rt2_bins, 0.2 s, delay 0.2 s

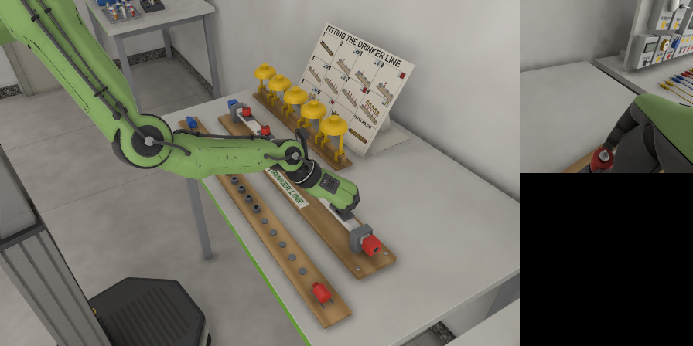R 512 -478 102, 37 15 -91, 37 -93 0, 12, tips 15 28 124, 15 64 125, 7 44 63, -10 43 56. Base. Camera -48 -939 786, 45 63 -63, 78 -62 -7

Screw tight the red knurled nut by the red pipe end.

0 128 128 128 128 128 128 220 126 122 130 127 135 130 128 128 128 128 128 128 128 128 128
